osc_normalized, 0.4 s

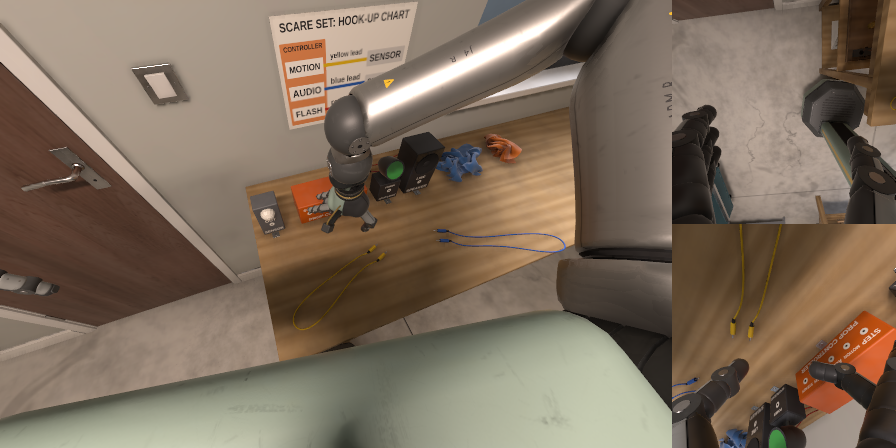R 459 -104 180, 17 -8 -98, 62 78 4, 58, tips 0 -45 143, 23 103 129, 0 30 132, -23 103 129. L 307 469 337, 0 0 -100, 0 -100 0, 126, tips 0 76 145, 23 -74 147, 0 -74 147, -23 -74 147. Base. Head -10 55. Camera 124 -11 660, 56 -10 -82, -17 -99 0

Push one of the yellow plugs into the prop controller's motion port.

[-0.055, -0.262, -0.434, -0.050, -0.082, -0.328, 0.47, 0.000, 0.081, -0.062, 0.000, 0.000, 0.000, 0.000, -0.043, 0.001, 0.000, 0.000, 0.000, 0.000, 0.000, 0.000, 0.000, 0.000, 0.000, -1.00, 0.000, 0.000, 0.000, 0.000, 0.000, 0.000, 0.000, 0.000, 0.000, 0.000, 0.000, 0.000, 0.000, 0.000, 0.000, 0.000, 0.000]
